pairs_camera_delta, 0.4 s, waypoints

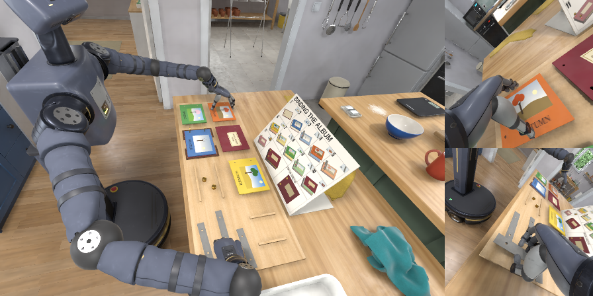R -6 343 634, -7 71 70, -21 -70 69, 10, tips 18 29 107, 18 63 108, 6 44 67, -10 41 60, -21 41 54. L 1 -227 1185, -7 71 71, -97 11 -21, 96, tips 15 12 123, 21 -106 124, 4 -106 125, -13 -107 122, -28 -104 102. Base. Camera 725, 7 -70 -71

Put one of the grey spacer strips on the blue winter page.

R: position x=-17 y=-87 z=+46 rotation rx=+0.0 ry=-0.1 rz=+0.1 grip=-10 thumb thumb_x=+1 thumb_y=+4 thumb_z=-2 index index_x=+1 index_y=-4 index_z=-2 middle middle_x=+0 middle_y=+0 middle_z=+0 ring ring_x=+0 ring_y=+0 ring_z=+0 little little_x=+0 little_y=+0 little_z=+0 | L: position x=+0 y=+0 z=+0 | base forward=+0 left=+0 turn_left=+0.0
